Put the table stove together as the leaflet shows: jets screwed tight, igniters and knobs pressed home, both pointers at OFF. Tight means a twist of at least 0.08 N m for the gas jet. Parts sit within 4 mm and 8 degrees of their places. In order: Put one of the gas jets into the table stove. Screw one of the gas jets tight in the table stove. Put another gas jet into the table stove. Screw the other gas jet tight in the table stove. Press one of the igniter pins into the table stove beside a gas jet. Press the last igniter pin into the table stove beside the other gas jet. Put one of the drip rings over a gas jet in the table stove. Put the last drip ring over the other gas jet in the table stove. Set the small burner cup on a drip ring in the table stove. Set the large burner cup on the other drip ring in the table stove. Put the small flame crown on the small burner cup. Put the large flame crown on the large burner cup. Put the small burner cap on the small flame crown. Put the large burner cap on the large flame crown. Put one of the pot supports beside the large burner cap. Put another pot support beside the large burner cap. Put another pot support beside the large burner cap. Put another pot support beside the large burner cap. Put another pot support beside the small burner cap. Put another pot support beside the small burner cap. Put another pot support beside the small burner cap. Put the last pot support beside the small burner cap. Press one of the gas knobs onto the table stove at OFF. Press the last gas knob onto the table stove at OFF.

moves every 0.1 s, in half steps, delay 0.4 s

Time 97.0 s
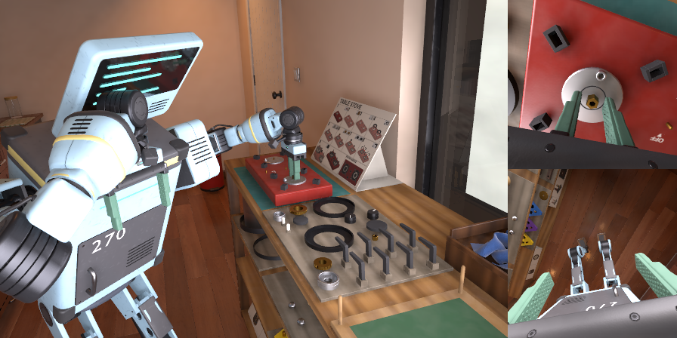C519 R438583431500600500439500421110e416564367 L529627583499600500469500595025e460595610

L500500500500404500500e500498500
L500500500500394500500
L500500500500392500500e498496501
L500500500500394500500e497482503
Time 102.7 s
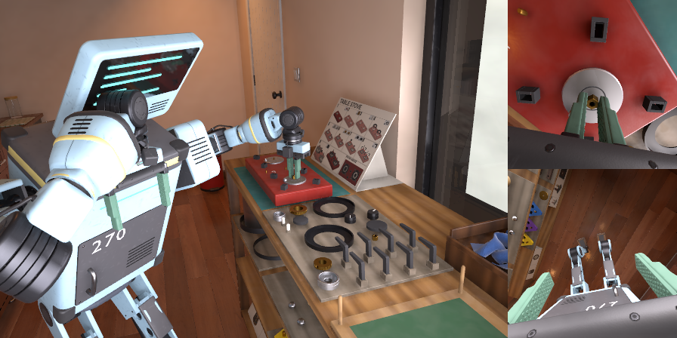C519 R438583432500600500439500421110e416564367 L528627583500600500573500432016e460595610

L500500500500530500500
L500500500500530500500
L500500500500530500500
L500500500500532500500
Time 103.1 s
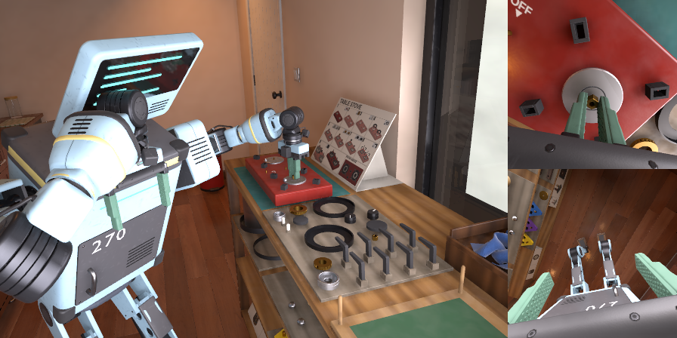C519 R438583432500600500439500421110e416564367 L529627583500600500555500417016e460595610

L500500500498532501500
L500500500498530501500
L500500500500530500500
L500500500500524500500
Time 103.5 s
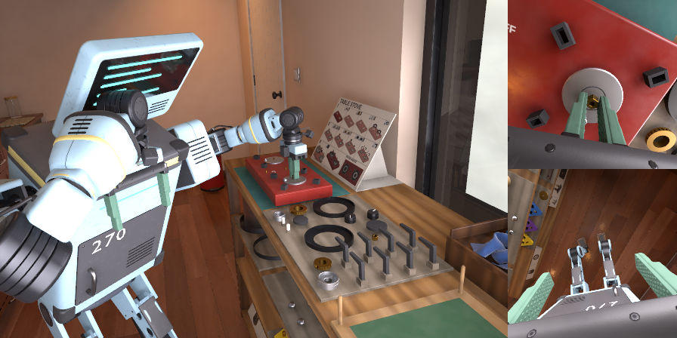C519 R438583432500600500439500421110e416564367 L529627583500600500538500407016e460596610

L500500500500512500500
hold
hold
L500500500500518500500
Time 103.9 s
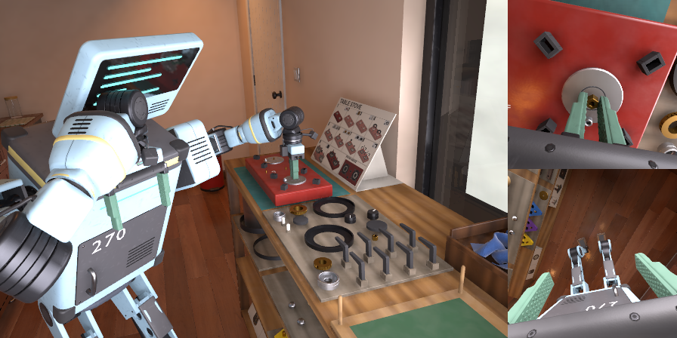C519 R438583431500600500439500421110e416564367 L529627583500600499514499401016e460596610

L500500500500550500500
L500500500500572500500
L500500500500578500500
L500500500500580500500
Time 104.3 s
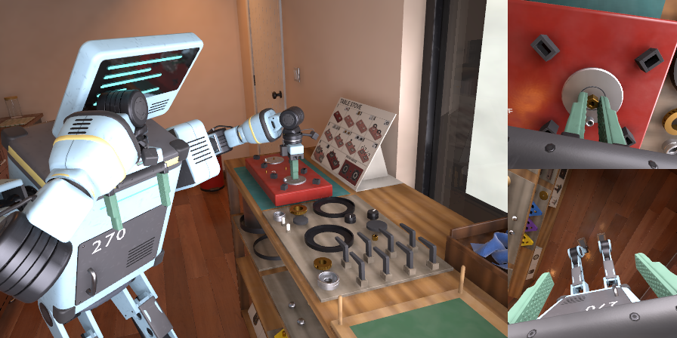C519 R438583432500600500439500421110e416564367 L529627583500600499508499400016e460596610

L500500500499580498500
L500500500499580498500
L500500500500580500500
L500500500500580500500
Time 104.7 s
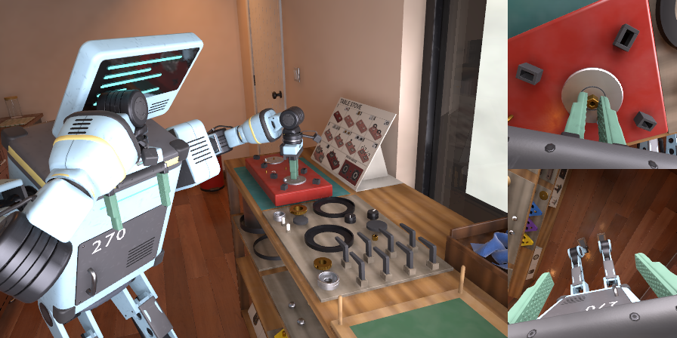C519 R438583431500600500439500421110e416564367 L529627583500600500454499411016e460596609

L500500500500580500500
L500500500500582500500
L500500500500582500500
L500500500500580500500
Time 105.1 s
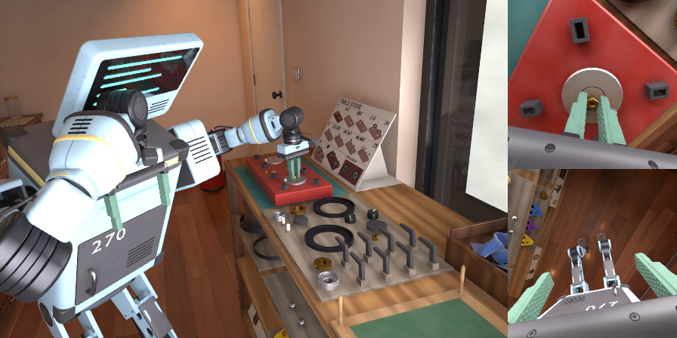C519 R438583431500600500439500421110e416564367 L529627583500600499412499453016e460596609

L500500500500580500500
L500500500500580500500
L500500500500580500500
L500500500500580500500
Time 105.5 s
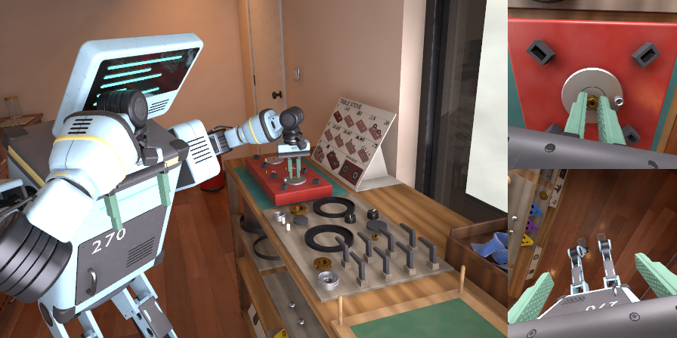C519 R438583432500600500439500421110e416564367 L529627583499600500401499511016e460596609

L500500500500580500500
L500500500499580498500
L500500500499582498500
L500500500500582500500
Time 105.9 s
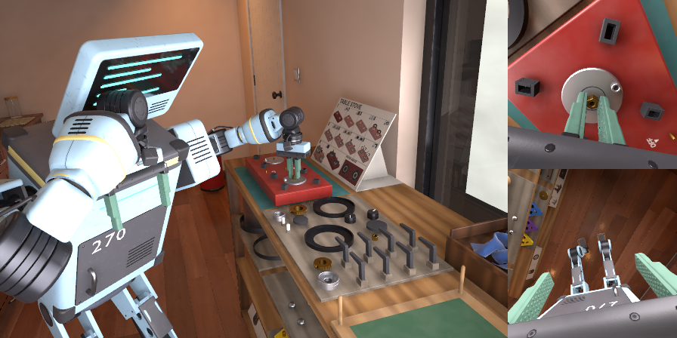C519 R438583432500600500439500421110e416564367 L529627583499600500424499565016e460596609

L500500500500562500500
L500500500500530500500
hold
hold
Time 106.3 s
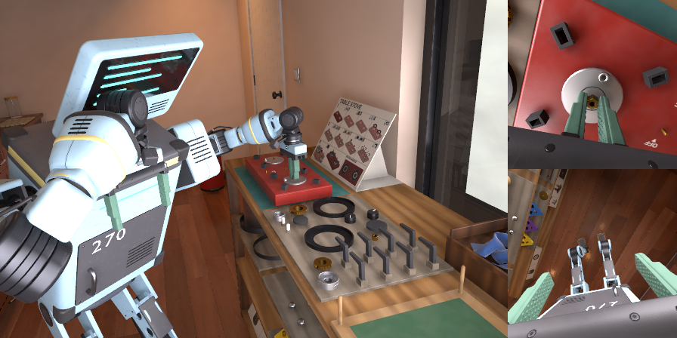C519 R438583432500600500439500421110e416564367 L529627583500600500474500597016e460596609

L500500500500500500515
L500500500500500500510
hold
hold
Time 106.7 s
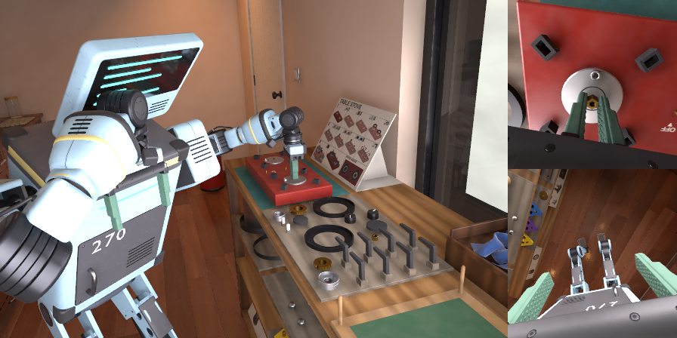C519 R438583432500600500439500421110e416564367 L529627583500600500487500599016e460596609

hold
hold
hold
hold
